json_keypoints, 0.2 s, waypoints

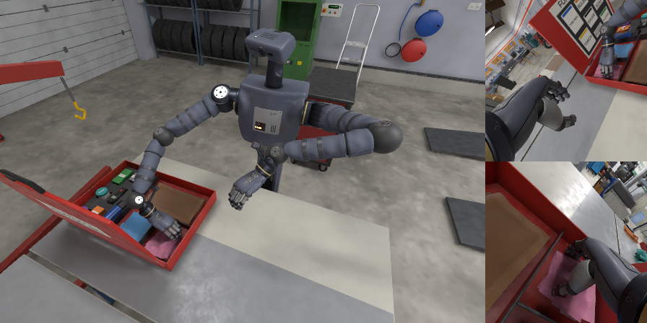R 546 -318 37, 1 1 -100, -2 100 1, 84, tips 15 -2 125, 21 96 125, 4 97 125, -12 95 121, -28 97 106. L 480 4 318, 14 -11 -98, -77 62 -18, 39, tips 15 -20 124, 21 -74 125, 4 -74 126, -13 -74 122, -27 -77 109. Base. Camera 972 177 982, -70 -24 -67, -33 95 1
{"right": {"points": [544.5, -319.8, 157.4, 546.5, -370.0, 36.7, 544.5, -266.3, 38.1], "thumb": [14.9, -2.2, 124.7], "index": [20.7, 95.6, 125.4], "middle": [4.2, 97.4, 125.2], "ring": [-12.1, 95.4, 121.2], "little": [-28.0, 97.2, 106.0]}, "left": {"points": [462.8, 17.9, 436.2, 456.8, 22.4, 312.9, 502.2, -14.0, 323.6], "thumb": [14.8, -19.8, 124.5], "index": [21.2, -74.0, 125.4], "middle": [4.2, -73.9, 125.6], "ring": [-12.6, -74.4, 121.7], "little": [-27.4, -76.7, 109.1]}, "base": [0.0, 0.0, 0.000]}

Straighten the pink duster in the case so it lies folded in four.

{"right": {"points": [546.6, -327.7, 163.4, 544.8, -370.1, 42.9, 547.7, -282.6, 43.9], "thumb": [14.9, 4.6, 124.3], "index": [20.7, 89.4, 125.4], "middle": [4.2, 90.6, 125.1], "ring": [-12.1, 90.7, 121.2], "little": [-27.6, 90.9, 108.4]}, "left": {"points": [462.1, 18.0, 435.3, 456.4, 22.5, 312.0, 501.4, -13.7, 322.6], "thumb": [14.6, -21.1, 124.5], "middle": [4.3, -74.0, 125.6], "ring": [-12.5, -74.5, 121.7], "little": [-27.4, -76.4, 109.0]}, "base": [0.0, 0.0, 0.001]}
